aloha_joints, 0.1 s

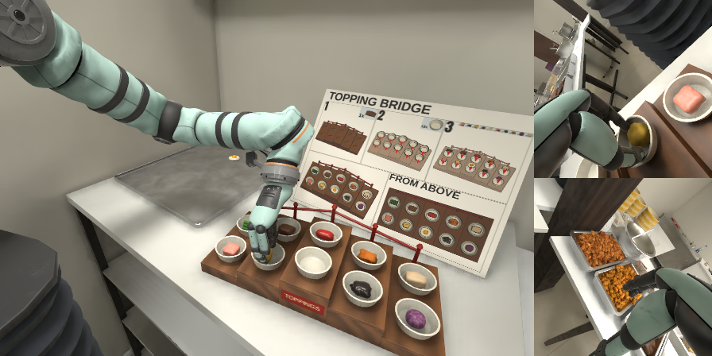R joints 79 83 -65 141 -143 94 -127, 389 -210 284, 0 0 -100, 100 0 0, 81, tips 13 -10 103, 18 89 104, 3 89 105. L joints 7 51 -5 105 120 -104 -49, 352 313 66, 12 -2 -99, 13 99 0, 16, tips 13 -19 104, 13 -57 105, 6 -37 60. Torso joints 326. Base. Camera 448 -19 394, -25 84 -48, 96 29 1
[0.115, 0.897, -0.091, 1.836, 2.097, -1.808, -0.856, 0.19, 0.013, -0.019, 0.104, 0.013, -0.057, 0.105, 0.006, -0.037, 0.060, 1.385, 1.451, -1.126, 2.461, -2.499, 1.633, -2.218, 1.00, 0.013, -0.010, 0.103, 0.018, 0.089, 0.104, 0.003, 0.089, 0.105, 0.326, 0.000, 0.000, 0.000]

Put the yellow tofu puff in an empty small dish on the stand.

[0.229, 0.951, -0.217, 1.743, 2.204, -1.876, -0.742, 0.27, 0.013, -0.015, 0.105, 0.012, -0.060, 0.106, 0.006, -0.037, 0.061, 1.386, 1.451, -1.126, 2.461, -2.498, 1.633, -2.218, 1.00, 0.013, -0.010, 0.103, 0.018, 0.089, 0.104, 0.003, 0.089, 0.105, 0.326, 0.000, 0.000, 0.000]
